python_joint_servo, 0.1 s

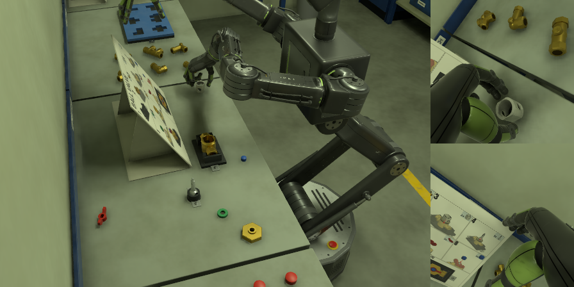R joints 120 30 -74 68 -100 99 -143, 559 -187 334, 0 0 -100, 100 0 0, 96, tips 15 -12 123, 21 106 124, 4 106 125, -13 107 122, -28 104 102. L joints 99 -13 -92 92 62 -79 83, 376 -222 35, 0 0 -100, -89 45 0, 45, tips 15 -17 124, 24 -77 125, 6 -77 126, -10 -40 66, -21 -39 60. Torso joints 305. Base. Camera 694 1108 928, -20 -73 -66, -96 28 -1
right.servo_j([2.094, 0.518, -1.295, 1.195, -1.751, 1.730, -2.494])
right.gripper.move(0.096)
right.move_thumb(0.015, -0.012, 0.123)
right.move_index(0.021, 0.106, 0.124)
right.move_middle(0.004, 0.106, 0.125)
right.move_ring(-0.013, 0.107, 0.122)
right.move_little(-0.028, 0.104, 0.102)
left.servo_j([1.737, -0.229, -1.610, 1.599, 1.090, -1.375, 1.446])
left.gripper.move(0.045)
left.move_thumb(0.015, -0.017, 0.124)
left.move_index(0.024, -0.077, 0.125)
left.move_middle(0.006, -0.077, 0.126)
left.move_ring(-0.010, -0.040, 0.066)
left.move_little(-0.021, -0.039, 0.060)
torso.move(0.305)
base.move(0.000, 0.000, 0.000)

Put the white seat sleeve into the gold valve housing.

left.servo_j([1.737, -0.230, -1.610, 1.598, 1.090, -1.375, 1.445])
left.gripper.move(0.021)
left.move_thumb(0.015, -0.030, 0.124)
left.move_index(0.024, -0.066, 0.125)
left.move_middle(0.006, -0.064, 0.126)
